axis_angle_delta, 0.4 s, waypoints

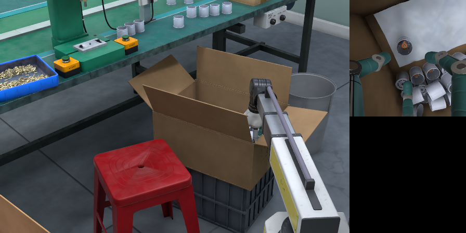R 134 -686 405, 12 1 -99, 17 -99 1, 64, tips 0 -40 146, 35 20 147, -34 20 147. Camera 338 959 1513, 5 -86 -51, -100 -4 -2

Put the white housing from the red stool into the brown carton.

position: 0.0 0.0 10.8; gripper: 6.4; thumb: 0.0 0.1 0.0; index: 0.0 0.0 0.0; middle: 0.0 0.0 0.0
